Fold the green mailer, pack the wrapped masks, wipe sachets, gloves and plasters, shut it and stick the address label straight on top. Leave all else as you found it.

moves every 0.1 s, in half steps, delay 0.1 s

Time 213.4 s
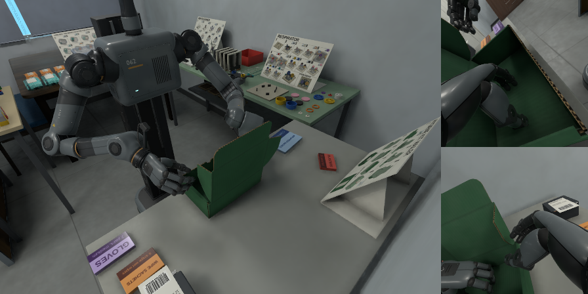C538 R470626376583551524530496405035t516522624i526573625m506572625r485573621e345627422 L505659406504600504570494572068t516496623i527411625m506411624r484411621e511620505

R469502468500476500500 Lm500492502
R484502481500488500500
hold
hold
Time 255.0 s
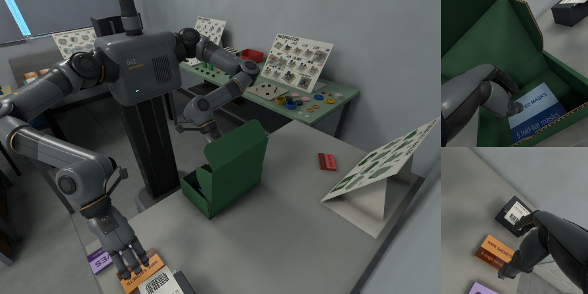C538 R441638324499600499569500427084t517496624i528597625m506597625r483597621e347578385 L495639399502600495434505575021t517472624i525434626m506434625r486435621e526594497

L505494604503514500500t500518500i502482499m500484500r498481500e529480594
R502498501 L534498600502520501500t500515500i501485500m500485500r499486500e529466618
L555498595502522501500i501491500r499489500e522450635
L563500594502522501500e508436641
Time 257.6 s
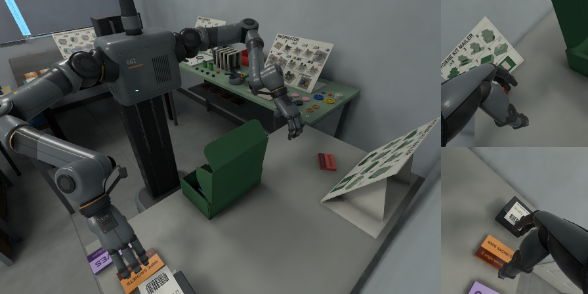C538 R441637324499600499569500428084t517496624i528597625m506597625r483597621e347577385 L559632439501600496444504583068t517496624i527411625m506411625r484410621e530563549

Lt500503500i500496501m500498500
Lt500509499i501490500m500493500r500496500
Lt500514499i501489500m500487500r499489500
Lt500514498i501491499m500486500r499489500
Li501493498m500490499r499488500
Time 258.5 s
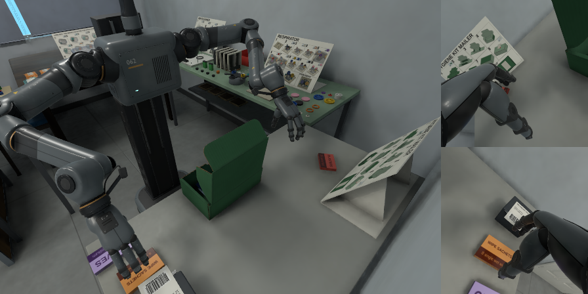C538 R441637324499600499569500428084t517496624i528597625m506597625r483597621e347577385 L559632439501600496444504583096t516513622i529398625m506393624r482394621e530563549

R502540501
R502564501
R500572500
R500564500
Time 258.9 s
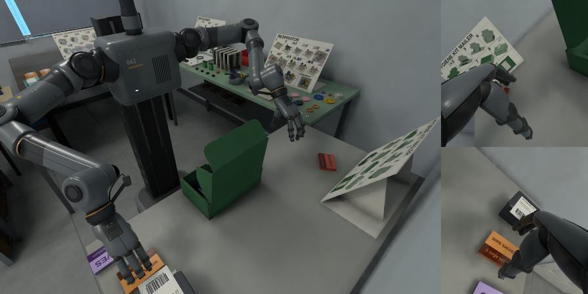C538 R441647324499600499569500428084t517496624i528597625m506597625r483597621e348581386 L559632439501600496444504583096t516513622i529398625m506393625r482393621e530563549

R500550500498502499500
R502536501
R502526501
R500518500500500500500
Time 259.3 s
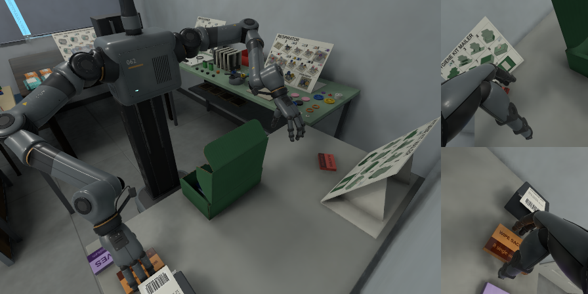C538 R442657324500600499568499427084t517496624i528597625m506597625r483597621e350588386 L559632439501600496444504583096t516513622i529398625m506393625r482393621e530563549

R500508500
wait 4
R500498500
hold
hold
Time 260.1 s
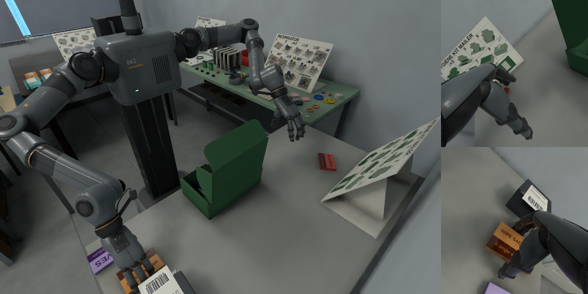C538 R442659324500600499568499427084t517496624i528597625m506597625r483597621e350589387 L559632439501600496444504583096t516513622i529398625m506393625r482393621e530563549

hold
Rt500504500i500497500m500496500r500496500
Ri500496500r500495500
Rt500504500m500495500r500495500
Rt500503500i500496500m500495500r500495500
Rt500504500i500496500m500495500r500495500
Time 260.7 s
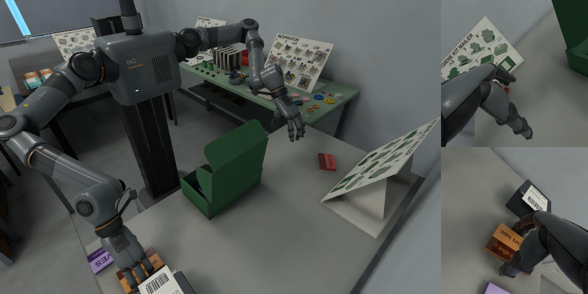C538 R442659324500600499568499427077t517500624i528593625m506594625r483593621e350589386 L559632439501600496444504583096t516513622i529398625m506393625r482393621e530563549

Ri500496500m500495500r500495500
Rt500503500i500496500m500495500r500495500
Rt499499500i500496500m500495500r500495500
Ri500496500m500501500r500500499
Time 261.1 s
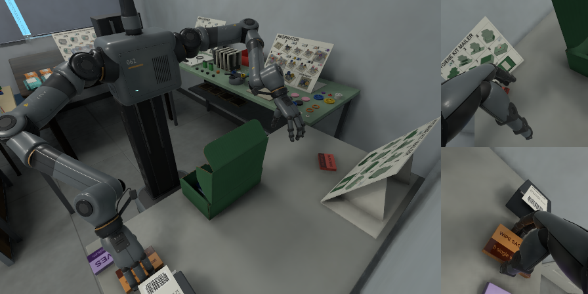C538 R442659324500600499568499427068t517503624i527588625m506588625r484587621e350589386 L559632439501600496444504583096t516513622i529398625m506393625r482393621e530563549

Ri500496500r500501500
Rt500499500i500501500
Rt501505501i500499500m500497500r500499500
R500494500t501512501i500495500m500494500
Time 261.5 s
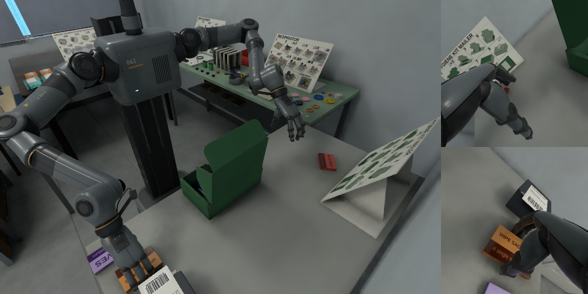C538 R442659324500600499568499427069t516501624i527586625m506588625r484587621e350589386 L559632439501600496444504583096t516513622i529398625m506393625r482393621e530563549

R500482500t501517500i499491500m500493499r500498500
R500460500t500515500r500497500
R500432500
R499414502
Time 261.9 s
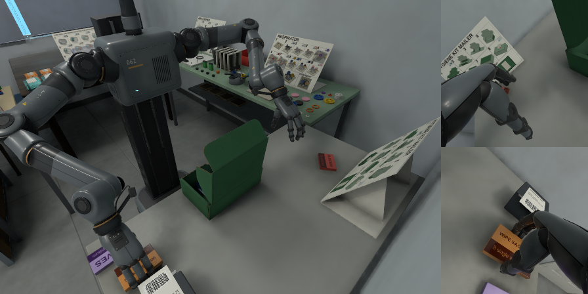C538 R442655324500600499568499427065t517504624i527585625m506586625r484585621e349587386 L559632439501600496444504583096t516513622i529398625m506393625r482393621e530563549

R500410503
R502426501
R500462500e498474496
R500490500 Le500494500
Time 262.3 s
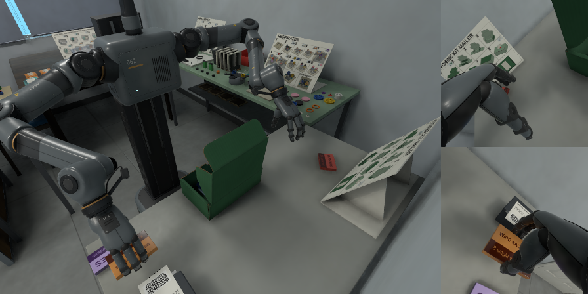C538 R442638324500600498568499427065t517504624i527585625m506586625r484585621e347579386 L559632439501600496444504583096t516513622i529398625m506393625r482393621e530563549

hold
hold
hold
hold
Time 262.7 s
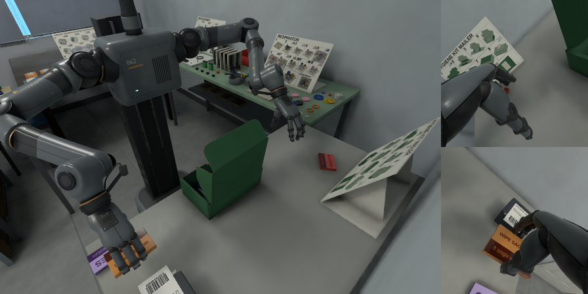C538 R442636324500600499568499427065t517504624i527585625m506586625r484585621e347577385 L559631439501600496444504583096t516513622i529398625m506393625r482393621e530562549

R506498543500494500500
R509498587500488500500
R507496608500484500500
R507494611500484500500
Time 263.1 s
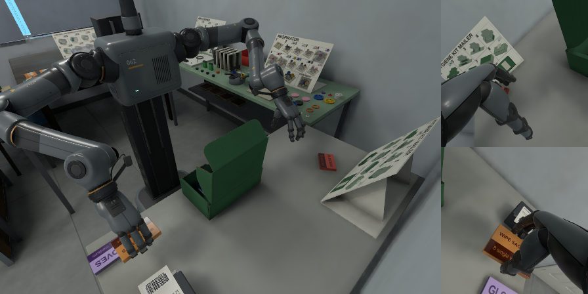C538 R443636336500600498573499431065t517504624i527585625m506586625r484585621e343575387 L559632439501600496444504583096t516513622i529398625m506393625r482393621e530562549

R507496611500486500500
R509498609502486501500
R509498609503484500500
R513498607503484500500
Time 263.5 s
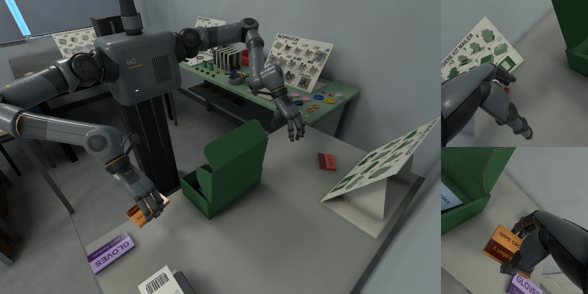C538 R445635360500600498580499440065t517504624i527585625m506586625r484585621e338572390 L559632439501600496444504583096t516513622i529398625m506393625r482393621e530562549

R527502597502490501500
R545504588
R564504579500502500500
R576504573500504500500e582578475
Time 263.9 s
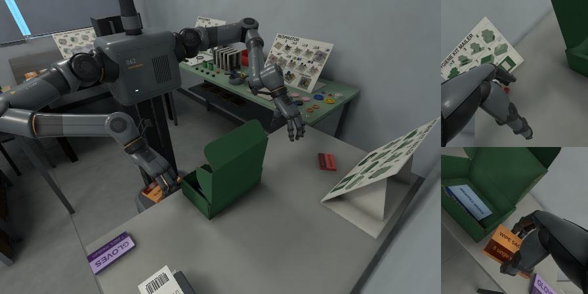C538 R452635380500600499583499444065t517504624i527585625m506586625r484585621e340578389 L559631439501600496444504583096t516513622i529398625m506393625r482393621e530562549

R582504568500508500500e598572476
R584502565500512500500
R589500558501516498500
R593500549501520498500
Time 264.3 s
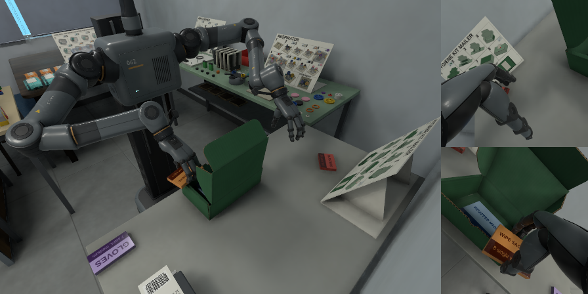C538 R470636395500600499579499438065t517504624i527585625m506586625r484585621e360594385 L559632439501600496444504583096t516513622i529398625m506393625r482393621e530562549

R596502534500520500500
R596508517500516500500
R583528497500512500500e584510516
R564552486500508500500e556508515
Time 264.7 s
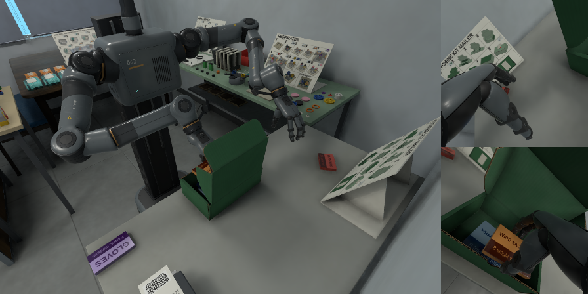C538 R491637401499600499569500428065t517504624i527585625m506586625r484585621e387603386 L559632439501600496444504583096t516513622i529398625m506393625r482393621e530562549

R538566485
R515570489
R502552494500500497500
R498528496
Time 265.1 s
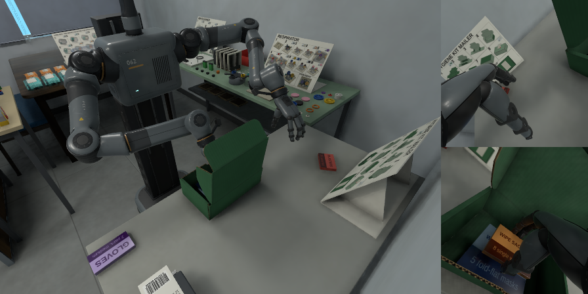C538 R499649398499600499568500426065t517504624i527585625m506586625r484585621e395606390 L559632439501600496444504583096t516513622i529398625m506393625r482393621e530562549

R498514499
R500512500
hold
hold
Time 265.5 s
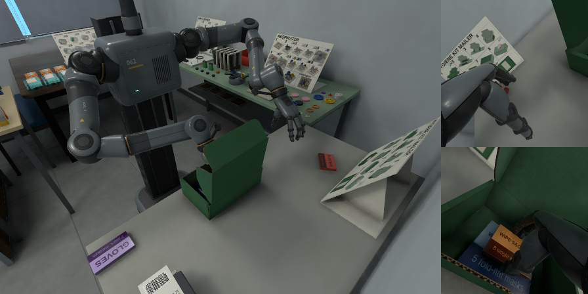C538 R499654398500600499567499426065t516504624i527585625m506586625r484585621e394608391 L559632439501600496444504583096t516513622i529398625m506393625r482393621e530562549

R498500499
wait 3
Rt501507500i500496500m500498500r500499500
Rt499500500i500499500m500499500r500500501
Rt500499500i500501500m500501500r500501500
Rt500499500i500502500m500502500r500502500
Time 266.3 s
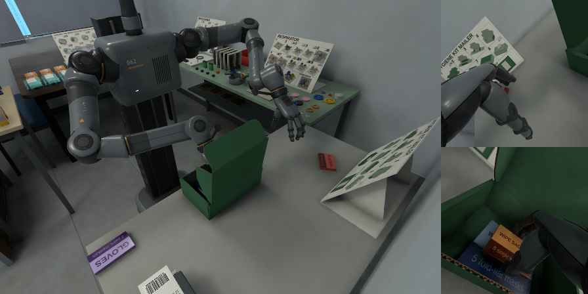C538 R498654398500600499567499426066t517503624i527585625m506586625r484585621e394608391 L559632439501600496444504583096t516513622i529398625m506393625r482393621e530562549

Rt500499500i500503500m500503500r500503500
Rt500498500i500503500m500503500r500503500
Rt500494500i501508500m500509500r499509500
Rr499509500
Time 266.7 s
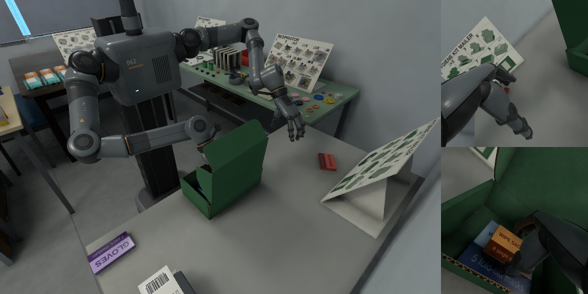C538 R498654398500600499567499426071t516501624i527588625m506589625r484588621e394608391 L559632439501600496444504583096t516513622i529398625m506393625r482393621e530562549

Rt501498500i501505500
Rt501501500
hold
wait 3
R500476500
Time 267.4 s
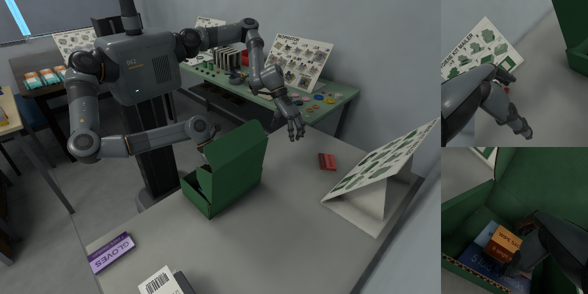C538 R498654398500600499567499426082t517497624i528596625m506597625r483597621e394608391 L559632439501600496444504583096t516513622i529398625m506393625r482393621e530562549

R497434500e503476485
R481414509e492470480
R456424520500498500500
R431450522500492500500
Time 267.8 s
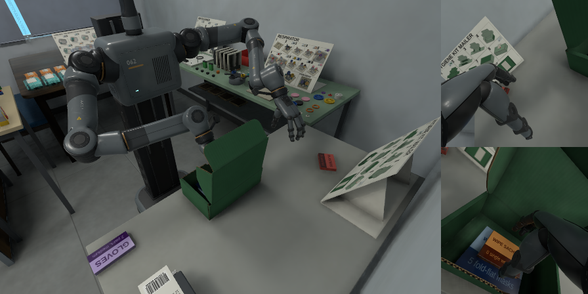C538 R497643398500600499567499426082t517497624i528596625m506597625r483597621e393604388 L559632439501600496444504583096t516513622i529398625m506393625r482393621e530562549

R414474515499488502500
R406490495500484503500
R404498469502482501500e380466489
R407502451502480501500e371448495
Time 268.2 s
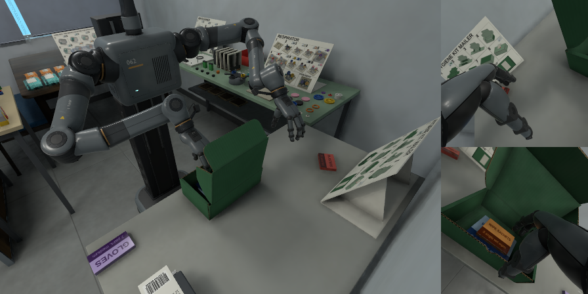C538 R480636401500600498573499432082t517497624i528596625m506597625r483597621e377602385 L559632439501600496444504583096t516513622i529398625m506393625r482393621e530562549

R409502445500482500500e376436505
R413498439500486500500
R418498432500488503500
R424498427
